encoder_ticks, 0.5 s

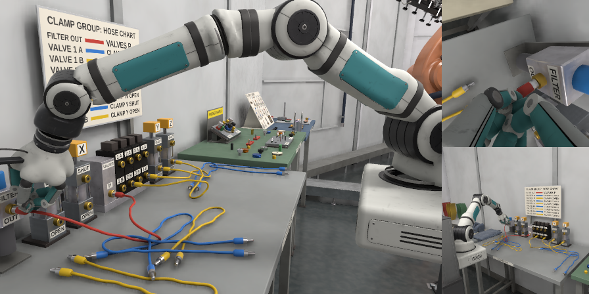R joints -35 51 61 -19 44 111, 747 410 136, 48 6 -88, 37 -92 14, 12, tips 0 2 142, -20 7 93, 15 22 147, -2 14 148, 12 4 124. Torso joints 670. Base. Camera 160 806 393, 40 -89 -22, -91 -41 1
1653,2626,2740,1835,2547,3315,12,0,2,142,-20,7,93,15,22,147,-2,14,148,12,4,124,670,0,0,2048

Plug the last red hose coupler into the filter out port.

1654,2626,2742,1828,2546,3319,20,0,-17,145,-20,7,94,15,22,147,11,2,137,13,4,124,670,0,0,2047
